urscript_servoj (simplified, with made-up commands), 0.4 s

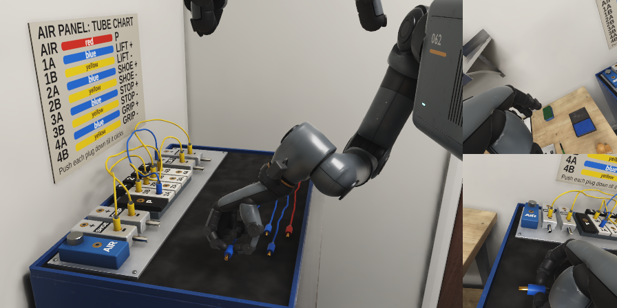R joints 14 15 -56 115 -15 -90 100, 471 32 38, 14 38 -91, 85 -52 -9, 1, tips 17 32 108, 25 56 109, 6 44 69, -13 41 61. L joints 71 128 -44 114 -63 73 -164, 421 331 441, 0 0 -100, -100 0 0, 96, tips 17 13 122, 29 -106 123, 6 -107 125, -18 -107 121. Torso joints 795. Base. Camera 460 652 453, 1 -94 -35, -100 -1 0
right: servoj([0.2381, 0.2601, -0.9772, 2.0000, -0.2532, -1.5757, 1.7494])
right: rq_move(251)
right: set_thumb([0.017, 0.032, 0.108])
right: set_index([0.025, 0.056, 0.109])
right: set_middle([0.006, 0.044, 0.069])
right: set_ring([-0.013, 0.041, 0.061])
left: servoj([1.2407, 2.2335, -0.7704, 1.9843, -1.1049, 1.2713, -2.8700])
left: rq_move(0)
left: set_thumb([0.017, 0.013, 0.122])
left: set_index([0.029, -0.106, 0.123])
left: set_middle([0.006, -0.107, 0.125])
left: set_ring([-0.018, -0.107, 0.121])
set_torso([0.795])
set_base([0.000, 0.000, 0.0000])

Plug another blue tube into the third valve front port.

right: servoj([0.3029, 0.3650, -0.8197, 2.1617, -0.0476, -1.6514, 1.5064])
right: rq_move(254)
right: set_thumb([0.018, 0.036, 0.107])
right: set_index([0.025, 0.052, 0.108])
right: set_middle([0.006, 0.044, 0.067])
right: set_ring([-0.013, 0.042, 0.059])
left: servoj([1.2399, 2.2328, -0.7708, 1.9857, -1.1063, 1.2698, -2.8684])
set_base([0.000, 0.000, -0.0003])
